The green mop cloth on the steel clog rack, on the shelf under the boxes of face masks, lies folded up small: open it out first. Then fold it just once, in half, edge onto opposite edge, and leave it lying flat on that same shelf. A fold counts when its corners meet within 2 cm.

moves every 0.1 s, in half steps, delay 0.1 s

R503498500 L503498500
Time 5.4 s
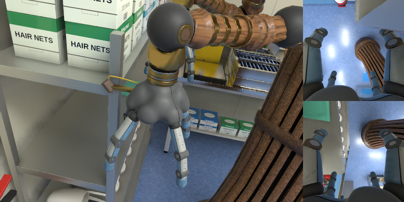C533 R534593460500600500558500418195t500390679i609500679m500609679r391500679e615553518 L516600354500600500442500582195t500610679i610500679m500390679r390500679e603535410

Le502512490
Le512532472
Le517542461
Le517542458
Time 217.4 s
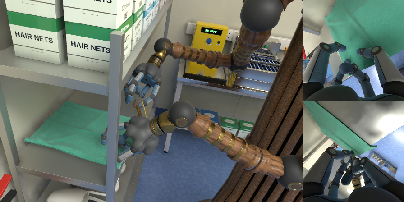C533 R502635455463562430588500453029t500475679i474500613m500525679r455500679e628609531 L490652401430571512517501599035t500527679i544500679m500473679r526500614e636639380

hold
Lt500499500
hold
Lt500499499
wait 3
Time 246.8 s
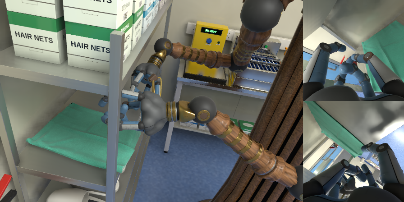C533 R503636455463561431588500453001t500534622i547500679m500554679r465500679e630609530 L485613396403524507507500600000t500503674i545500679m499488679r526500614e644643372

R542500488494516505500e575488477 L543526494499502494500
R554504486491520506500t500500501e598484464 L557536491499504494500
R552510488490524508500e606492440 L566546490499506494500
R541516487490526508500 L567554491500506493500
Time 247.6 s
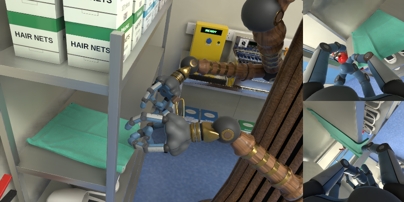C533 R517643450435547441568501426000t500534622i547500679m500554679r465500679e667607504 L509633393407534512513500599000t500503674i545500679m499488679r526500614e666647347

R505548493495522507500 L545562492499506492500
R502544494497518505500 L536554494499504492500
R498534496498512503500 L524540497499504494500
R497522498498508503500 L514526498e508498479
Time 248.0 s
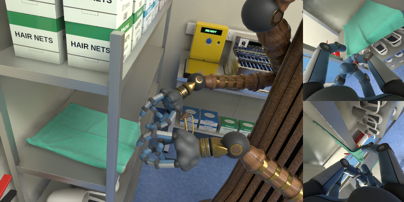C533 R517653449424542450555500417000t500534622i547500679m500554679r465500679e672608494 L518647392409539515516500599000t500503674i545500679m499488679r526500614e673646339

R500512500 L506512499500500497500e501498488
hold
hold
hold
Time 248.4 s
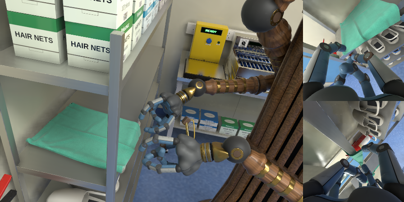C533 R516656449422540452553500415000t500534622i547500679m500554679r465500679e672608494 L519649392410541515517500599000t500503674i545500679m499488679r526500614e673646337

R501498498 L503498500
hold
hold
hold
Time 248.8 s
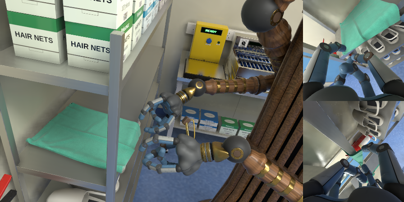C533 R516656449422541452553500415000t500534622i547500679m500554679r465500679e672608493 L519649392410541515517500599000t500503674i545500679m499488679r526500614e673646337

R501500498
L500500500
R500500500
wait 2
R493498500
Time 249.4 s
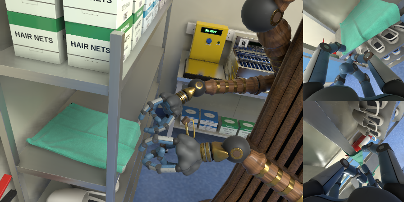C533 R516656449423541451553500415000t500534622i547500679m500554679r465500679e672608494 L519649392410541515517500599000t500503674i545500679m499488679r526500614e673646337

R483500500
R470502501e475532487
R462502498
R467500484
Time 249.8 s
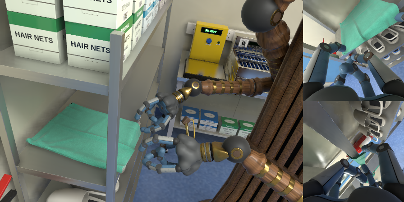C533 R511656450422540451553500415000t500534622i547500679m500554679r465500679e669612492 L519649392410541515517500599000t500503674i545500679m499488679r526500614e673646337

R478500472
R488500462
R494498457
R504494466
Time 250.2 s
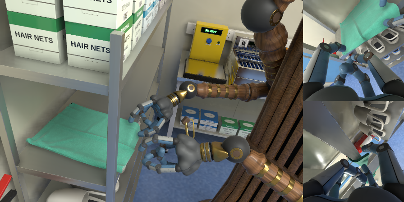C533 R506657443423540451553500415001t500534622i547500679m500554679r465500679e664619488 L519649392410541515517500599000t500503674i545500679m499488679r526500614e673646337

R515488481e510490502
R525484493e519478511
R529480496e524476507
R526480498e524480504
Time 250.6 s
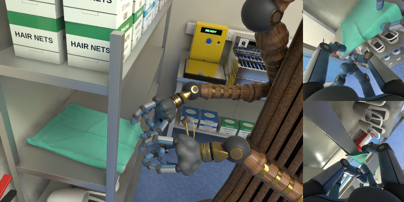C533 R509654439422541452553500415000t500534622i547500679m500554679r465500679e666618487 L519649392410541515517500599000t500503674i545500679m499488679r526500614e673646337

R518482498e517486504
R512488501
R506492502
hold
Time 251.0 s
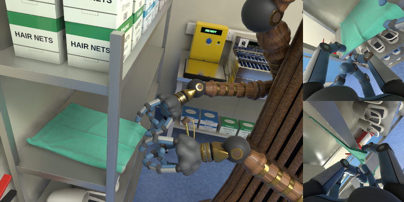C533 R512651439422541452553500415000t500534622i547500679m500554679r465500679e670614488 L519649392410541515517500599000t500503674i545500679m499488679r526500614e673646337

R503498500
hold
hold
Ri490500500r508500501
Ri492500502
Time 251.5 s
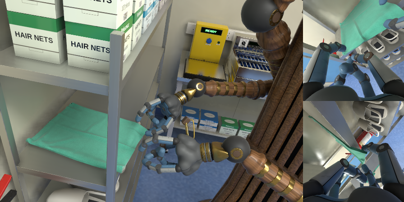C533 R513651439423541452553500415000t500534622i547500679m500554679r465500679e670614488 L519649392410541515517500599000t500503674i545500679m499488679r526500614e673646337

Ri492500502r508500501
Ri492500501r509500500
Ri492500501r510500499
Ri492500501r511500497
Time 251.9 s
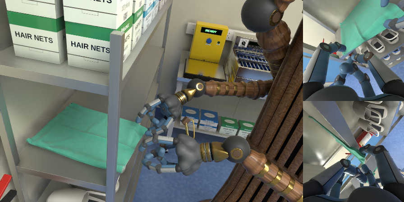C533 R513651439423541451553500415000t500534622i538500681m500554679r474500680e670614488 L519649392410541515517500599000t500503674i545500679m499488679r526500614e673646337

Ri492500500r513500495
Ri490500499r513500495
Ri488500498r512500495
Ri488500497r512500495
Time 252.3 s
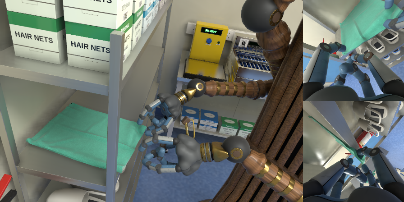C533 R513651439423541452553500415001t500534622i527500681m500554679r490500676e670614488 L519649392410541515517500599000t500503674i545500679m499488679r526500614e673646337

Ri487500496r510500495
Ri487500495
Ri487500494
Ri486500494
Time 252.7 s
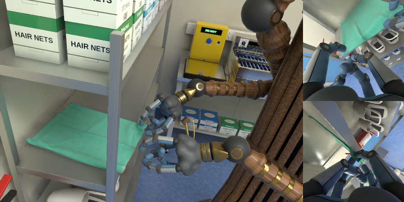C533 R513651439423541452553500415001t500534622i516500679m500554679r498500672e670614488 L519649392410541515517500599000t500503674i545500679m499488679r526500614e673646337

Ri486500493
Ri485500493
Ri485500492
Ri484500492
Ri484500491
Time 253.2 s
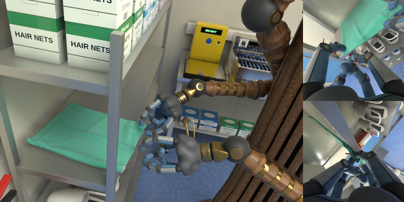C533 R513651439423541452553500415001t500534622i514500679m500554679r496500673e670614488 L519649392410541515517500599000t500503674i545500679m499488679r526500614e673646337

hold
Ri485500491
hold
hold
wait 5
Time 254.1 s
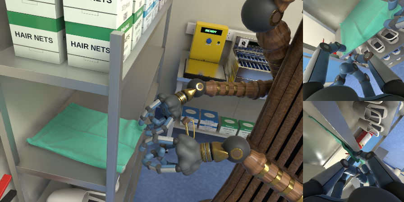C533 R513651439423541452553500415000t500534622i514500679m500554679r496500673e670614488 L519649392410541515517500599000t500503674i545500679m499488679r526500614e673646337

hold
hold
hold
hold
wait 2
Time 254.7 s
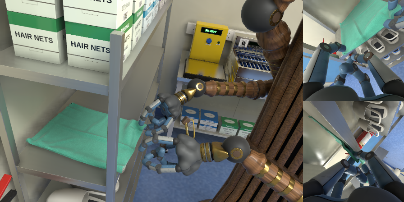C533 R513651439423541452553500415000t500534622i514500679m500554679r496500673e670614488 L519649392410541515517500599000t500503674i545500679m499488679r526500614e673646337

hold
hold
hold
hold
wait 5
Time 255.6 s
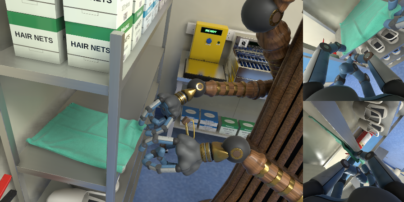C533 R513651439423541452553500415000t500534622i514500679m500554679r496500673e670614488 L519649392410541515517500599000t500503674i545500679m499488679r526500614e673646337

hold
hold
hold
hold
hold
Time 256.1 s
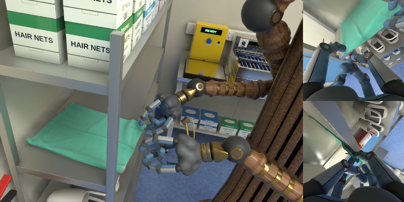C533 R513651439423541452553500415000t500534622i514500679m500554679r496500673e670614488 L519649392410541515517500599000t500503674i545500679m499488679r526500614e673646337

hold
hold
hold
hold
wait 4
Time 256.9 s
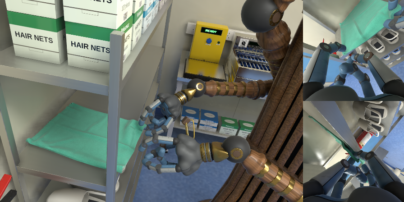C533 R513651439423541452553500415000t500534622i514500679m500554679r496500673e670614488 L519649392410541515517500599000t500503674i545500679m499488679r526500614e673646337

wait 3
Ri495500499
Ri485500491
hold
Ri486500492
Ri486500491
hold
hold
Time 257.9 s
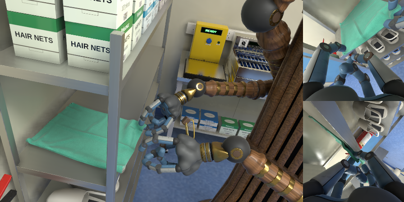C533 R513651439423541452553500415000t500534622i514500679m500554679r496500673e670614488 L519649392410541515517500599000t500503674i545500679m499488679r526500614e673646337

Ri485500491
hold
hold
hold
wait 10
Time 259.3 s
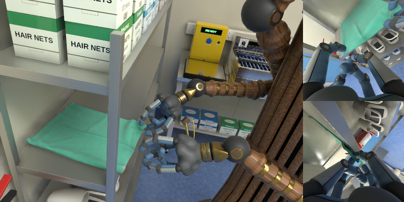C533 R513651439423541452553500415000t500534622i514500679m500554679r496500673e670614488 L519649392410541515517500599000t500503674i545500679m499488679r526500614e673646337

hold
hold
hold
hold
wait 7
